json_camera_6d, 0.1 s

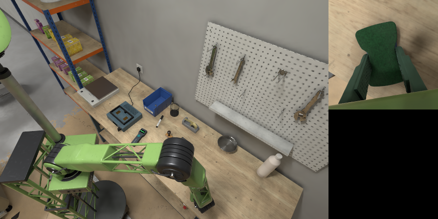R 212 555 1210, 0 27 96, 100 1 -1, 44. Base. Camera 1299, 0 -65 -76
{"arm": {"position": [0.212, 0.555, 1.210], "rotation": [0.014, -0.964, 0.265, 1.000, 0.012, -0.006], "gripper": 0.044}, "base": [0.000, 0.000, 0.000]}

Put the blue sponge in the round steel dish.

{"arm": {"position": [0.212, 0.541, 1.224], "rotation": [0.014, -0.964, 0.267, 1.000, 0.011, -0.011], "gripper": 0.042}, "base": [0.000, 0.000, 0.000]}
